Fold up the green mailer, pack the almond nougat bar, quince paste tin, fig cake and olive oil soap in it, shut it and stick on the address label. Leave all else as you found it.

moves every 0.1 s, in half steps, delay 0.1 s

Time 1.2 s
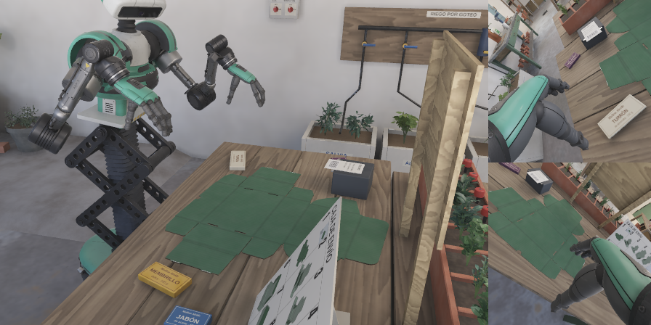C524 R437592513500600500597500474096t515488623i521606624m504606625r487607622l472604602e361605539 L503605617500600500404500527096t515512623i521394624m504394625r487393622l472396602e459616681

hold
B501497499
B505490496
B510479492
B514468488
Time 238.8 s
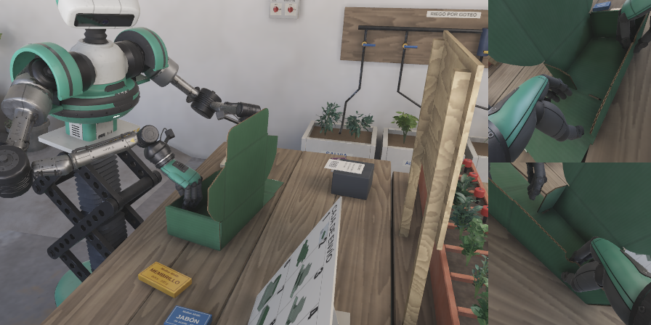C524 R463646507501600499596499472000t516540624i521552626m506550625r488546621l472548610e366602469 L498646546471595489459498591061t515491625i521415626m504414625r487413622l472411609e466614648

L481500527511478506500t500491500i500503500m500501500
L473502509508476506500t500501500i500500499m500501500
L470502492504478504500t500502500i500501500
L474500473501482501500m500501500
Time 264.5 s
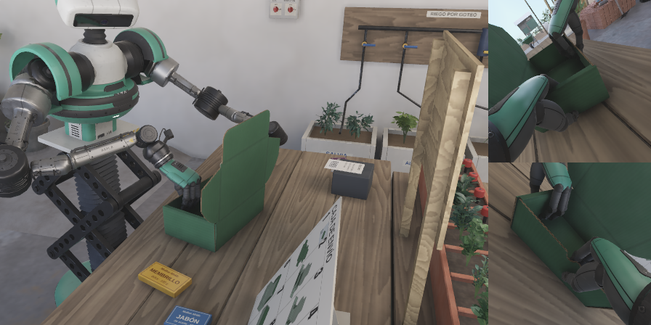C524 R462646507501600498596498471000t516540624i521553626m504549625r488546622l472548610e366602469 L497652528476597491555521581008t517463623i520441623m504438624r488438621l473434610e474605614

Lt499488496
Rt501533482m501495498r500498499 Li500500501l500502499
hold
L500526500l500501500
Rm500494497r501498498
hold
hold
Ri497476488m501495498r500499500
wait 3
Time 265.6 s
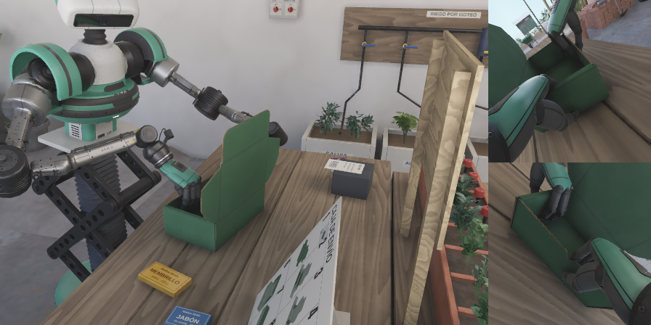C524 R462646507501600498596498471000t516540624i522553626m504550626r488546622l472548610e366602469 L497652528477597491555521581009t517463623i520441624m504438624r488439621l473435609e474605614

Rm500494496r500498499
hold
hold
Rt500533482m501496498
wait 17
L500518500501494504500
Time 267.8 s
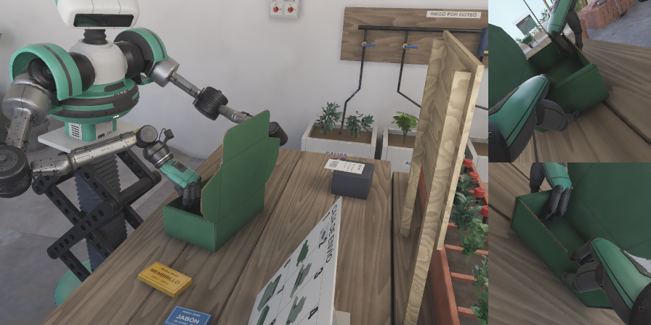C524 R462646507501600498596498471000t516540624i522553626m503550625r488546621l472548610e366602469 L497652528477597491555521581009t517463623i520441624m504438624r488439621l473435609e474605614

Rt499533483i497475487m501495498 L497512500500492500500
R503508503 L497508500500492497500e500506525
L497502500497494497500
hold
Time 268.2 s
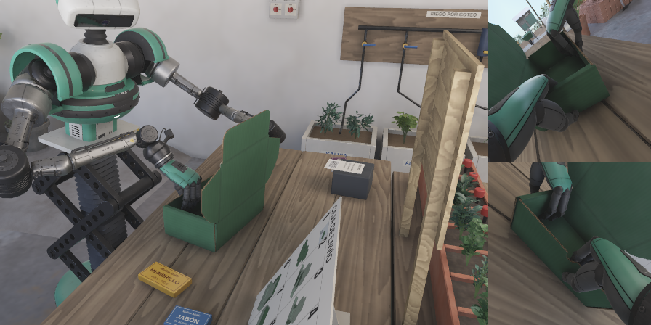C524 R462646507501600499596499471000t515539624i521553626m504549625r488545621l472548610e366602469 L497652528481598491554518582008t518462623i520441624m504438624r488439621l472435609e474606617

L497502497496496501500
hold
hold
L497502497499498499500
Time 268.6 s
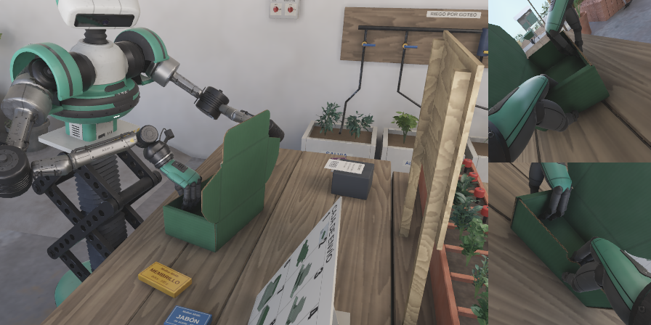C524 R462646507501600499596499472000t515539624i521553626m504549625r488545621l472548610e366602469 L497652528482598491553518583008t517462623i520441624m504438624r488439621l472435609e474606619

L497500497500498497500t499495498i500497500m500497501r500497500l500498500
L496498496500496494500t498508500i501491501m500493501r500492501l499493500
L496496496502498493500t498516501i501487501m500490501r500489501l499491500
Lt498516501r500491500l501492500
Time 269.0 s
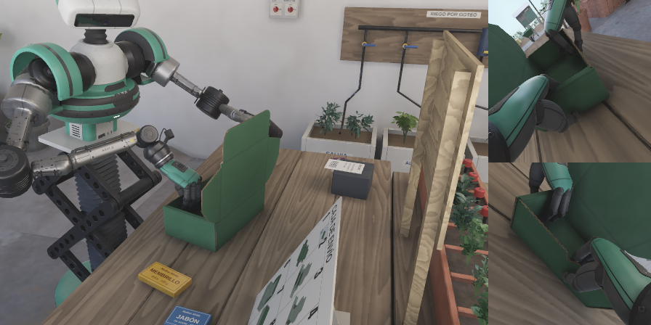C524 R462646507501600499596499472000t515539624i521553626m504549625r488545621l472548610e366602469 L497652528486599492553515583018t516467624i521435625m504433624r488433622l472431609e474606620

hold
Lt500504500
hold
Rt499526488i499480491 L500496500t500502500i500498500m500498500r500498500l500497500
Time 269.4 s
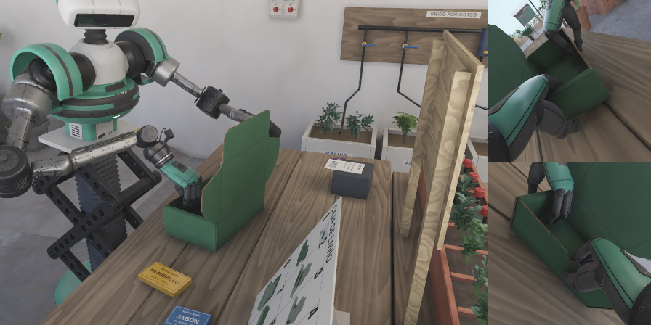C524 R462646507501600499596499472000t515539624i521553626m504549626r488545621l472548610e366602469 L496651528487599492553514584038t515480624i521427625m504427625r488426621l473425609e474606620

R501504501t499509497i500493497m500498499r500499500 L497482503502498493500t500507500i500492500m500492500r500492500l500492500
R500496500t500499500i501500500m500501500r500501500 L494464506503498489500t500513500i500487500m500487500r500487500l500487500
R500486500t500499500i501501500m500502500r500502500l500502500 L494436511506492486500t500516500i500484500m500484500r500484500l500488499
R499472499t500499500i500502500m500502500r500503500l500503500 L493416515509486486500t500516500i500485500m500485500r500485500l500490497
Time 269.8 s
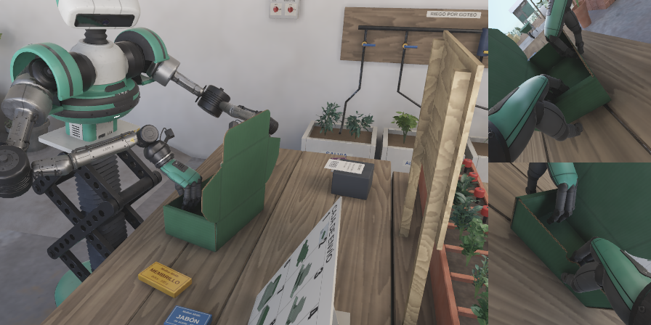C524 R462646507500600499596499472000t516537624i521554626m504550626r488546621l472548610e366602469 L496646528492599493553510584058t515489624i521417625m504416625r487416622l472413610e475605623

R497456497t499499500i499502500m500503500r500503500l500504500 L494422520512476489500l500492497
R493446493t499495500i500507500m500507500r500507500l499506500 L495444521510470493500
R488440487t499489500i500511499m500512500r500515500l500516500 L501458524510466496500
R481440480500496500500t500485500i500515499m500515500r500519501l500518500 L504464527509464497500
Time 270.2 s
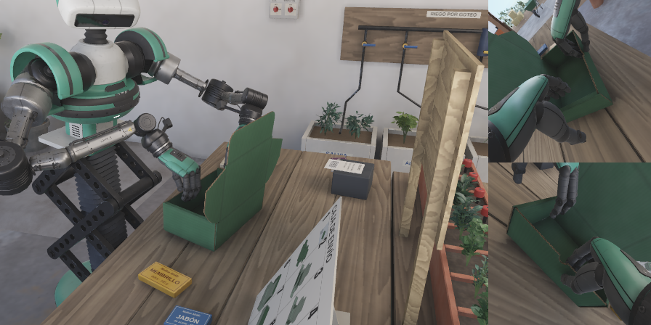C524 R462638507501600499596499472005t515536624i520558626m504554626r488550621l472553609e366600467 L495633532500600499540501592082t515502624i521405625m504404625r487404622l473405607e478601630

R477456464500486500500t500483500i500515499m500516500r500519500l501520500 L504480535508462500500
R477480450501474501500t500483500i500516500m500517500r500518500l499516500 L503496544507462502500
R480492444501470501500t500482500i500516500m500519500r500519500l500519499 L505504548506462500500e495496555
R481492443500470500500t500482500i500516500m500518500r500516501l501514499 L506504547504462501500
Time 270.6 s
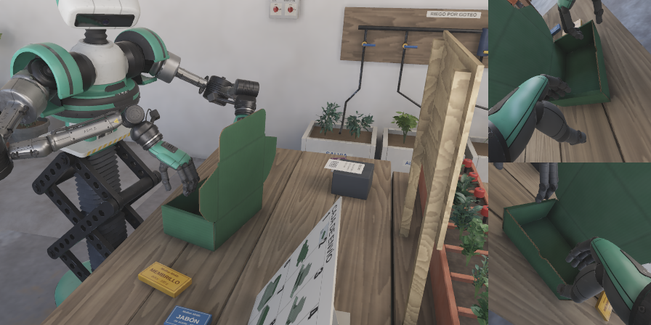C524 R457629498500600499599500484050t515513625i521579625m504577626r488577622l471579610e358591463 L496628541500600505510495599083t515502624i521405625m504404625r487404621l472403606e479599638

R481492443500470500500t500486500i500514500m500516500r500516500l502511497 L505506548504464501500
R481494443500470500500t500493500l501507497 L505508548504464501500
R480496444500468500500r500506499l500505498 L506508547507462502500
R483498445500468500500 L506506547507462502500
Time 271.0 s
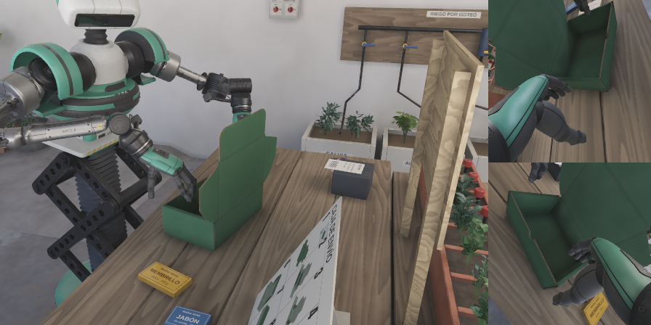C524 R454628488500600499600500503083t515497625i521595626m504595626r488594622l473592608e348579462 L497630550498600508487492599083t515502624i521405625m504404625r487404621l472403606e477599649

R487502443500470500500 L505506545506462500500
R493506443500470500500 L503508547504464501500
R500512445500470500500 L505508548504464501500
R505516448500468500500 L503508550504462501500
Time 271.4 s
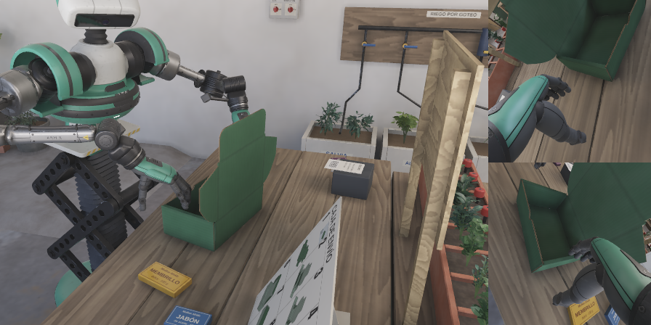C524 R451628476501600499597499525084t515497625i521596626m504596626r488596622l472597606e344574462 L498631559495599510460489591083t515502624i521405625m504404625r487404621l472403606e474598658

R507518446500468500500 L496514551504462501500
R508518445499468501500 L489520555504462501500
R508520445499470501500e540530498 L485524556503462503500
R509520446500470500500 L485526556503462503500
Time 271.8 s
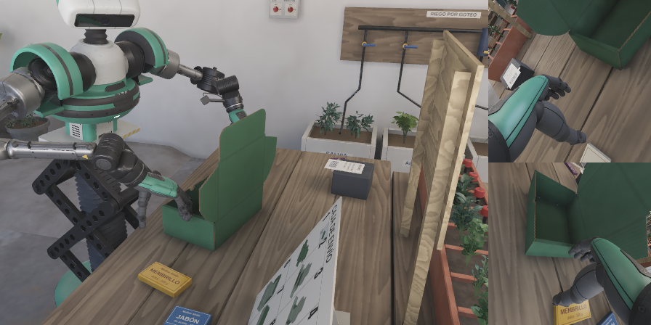C524 R452632465501600500588500547084t515497625i521596626m504596626r488596622l472597606e349580462 L498634570491599511437486576083t515502624i521405625m504404625r487404621l472403606e470596667

R508518445500470500500 L485524556501462501500
R508518445500468500500 L483522558501464501500
R510518444497468500500 L485522559501464501500
R510520444497470500500 L485524559503462503500
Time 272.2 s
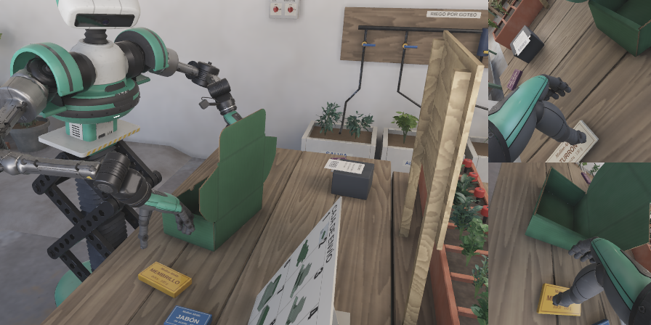C524 R454636452501600501574499567084t515497625i521596626m504596626r488596622l472597606e359586462 L494639584487599508417485554083t515502624i521405625m504404625r487404621l472403606e465593676

R507520444499470501500 L485524556501464501500
R504520446499472501500 L486524555500468500500
R503526466499480501500 L493526554500476494500
R502534487 L498530552499486490500
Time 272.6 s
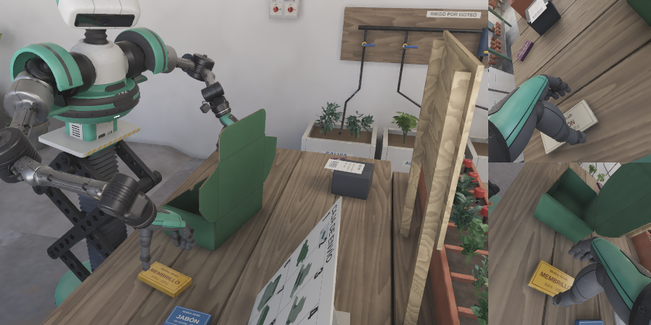C524 R455640441501600500559499581084t515497625i521596626m504596626r488596622l472597606e373590463 L491645595485599504406484532083t515502624i521405625m504404625r487404621l472403606e459587685

R499540499 L498530547497492489500
R497540500499500499500 L499528540496496487500
R500538500 L499526528496498487500
R500534500 L500526520497500489500
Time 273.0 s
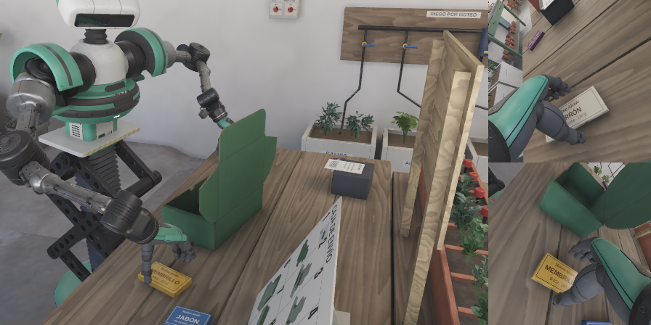C524 R455648440500600500557500582084t515497625i521596626m504596626r488596622l472597606e377592465 L491650603492600502404492527083t515502624i521405625m504404625r487404621l472403606e455577691

R500522500 L500516511499500493500
hold
R500500500
hold
Rt500501500i500498500m500498500r500497500l500498501 Lt500497500i500503500m500503500r500503500l500502501
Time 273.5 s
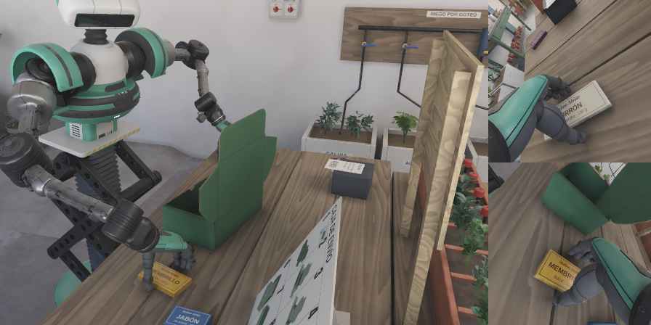C524 R455652440501600500557500582084t515497625i521596626m504596626r488596622l472597606e378594466 L491653606498600500404498527083t515502624i521405625m504404625r487404621l472403606e453575692

R499502499t500503500i500496500m500496500r500495500l500496502 Lt500495500i500506500m500505500r500505500l500504502
R497504497i500496500m500496500r500495500l500496502 Lt500495500m500505500r500505500l500504502
Rt500503500i500496500m500496500r500495500l500496502 Lt500495500i500506500m500505500r500505500l500504502
R499500499t500503500i500496500m500495500r500495500l500496501 Lt500495500i500506500m500505500r500505500l500504501
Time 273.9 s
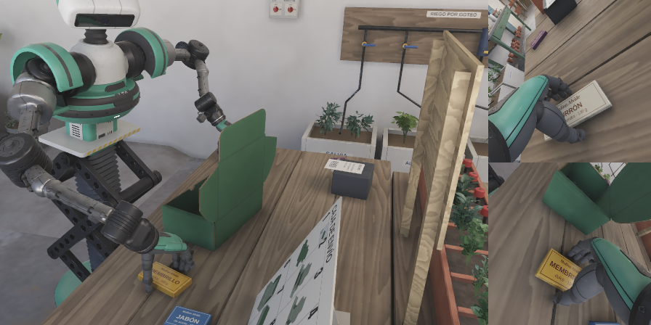C524 R455653440501600500557500582077t515500625i521592626m504592626r488591621l472593608e378594466 L491653606498600501404498526073t515497624i521410625m504409625r488409621l472407608e453575692

Ri500496500m500495500r500495500l500495501 Lt500495500i500506500m500505500r500505500l500505501
Rt500503500i500496500m500495500r500495500l500494500 Lt500496500i500505500m500505500r500505500l500506500
Ri500496500m500495500r500495500l500494500 Lt500496500i500505500m500505500r500505500l500506500
Rt500503500i500496500m500495500r500495500l500495500 Lt500496500i500505500m500505500r500505500l500505500
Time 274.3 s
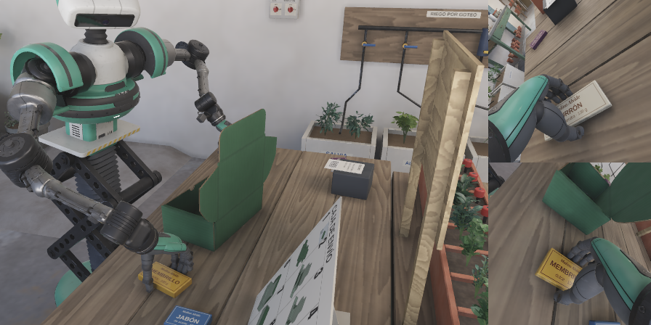C524 R455653440501600500557500582068t515504625i521587625m504586626r488585621l472585609e378594466 L491653606498600501404498526060t515492624i521418625m504416625r488415621l472415609e453575692

Ri500496500m500495500r500495500l500495500 Lt500496500i500505500m500505500r500505500l500506500
Rt500503500i500495500m500495500r500495500l500495500 Lt500496500i500499500m500505500r500505500l500506500
Rt500503500i500495500m500494500r500495500l500495500 Lt500501500m500505500r500505500l500505500
Rt500503500i501495500m500494500r500495500l500495500 Lt500497500i500502500m499500500r500505500
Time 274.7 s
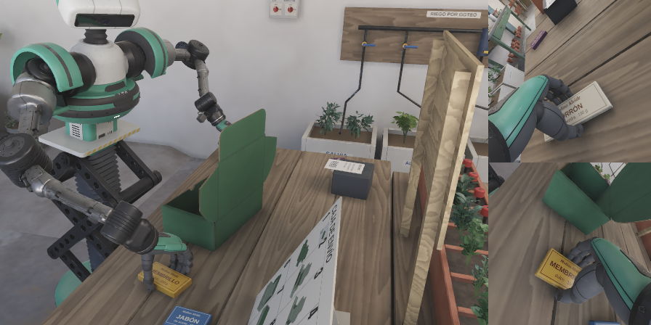C524 R455653440501600500557500582059t515507625i520581625m504580626r488579622l472578609e378594466 L491653606498600501404498526053t515489624i521420625m504421625r488421622l472422609e453575692

Rt500504500i501495500m500494500r500495500l500495500 Lt501490500i499507500m500501500r500501500
R500498500t500499500i500495500m500500499r500501500l500495500 L500498500t501482498i499510499m500502499r500501500
R500494500i500499500m500498499r500499500l500499500 L500492494500500503500t501481498i500508499m501504499r500503500
R500488500t500508500i500498500m500497499 L500480483501500507500t501481497i500510498m500506499l500501500
